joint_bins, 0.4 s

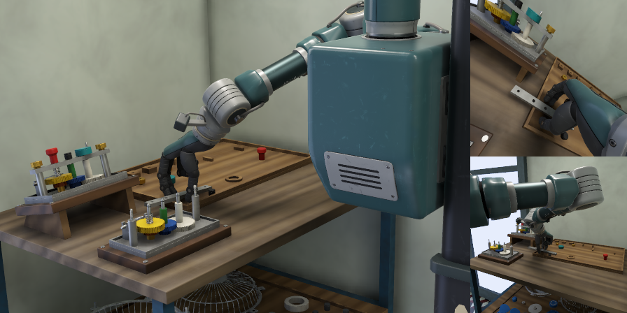R joints 99 44 -117 109 -132 54 -94, 578 -111 24, 2 7 -100, 100 -1 2, 34, tips 15 22 124, 24 71 126, 6 71 125, -10 40 65, -21 39 59. Torso joints 628. Camera -471 956 518, 62 -74 -27, -77 -64 -3

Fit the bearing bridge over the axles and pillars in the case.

128 128 128 127 128 128 128 65 128 132 128 128 123 128 128 124 128 128 128 128 128 128 128 128
